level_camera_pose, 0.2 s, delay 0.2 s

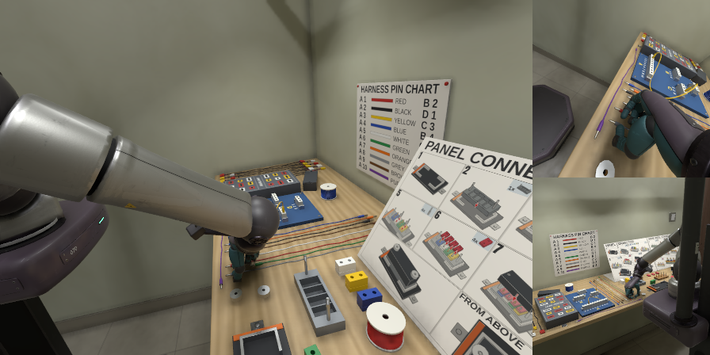R -121 406 466, -23 97 -3, -16 -1 99, 4, tips 18 32 106, 18 61 107, 6 43 74, -10 40 66, -21 39 59. Base. Camera 405, -4 35 94, 99 12 0
R470601367477597497484499599004t500500500i500500500m500500500r500500500l500500500 B500500500

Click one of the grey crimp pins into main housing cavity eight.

R470604366477597496484500599000t500504500i500496501
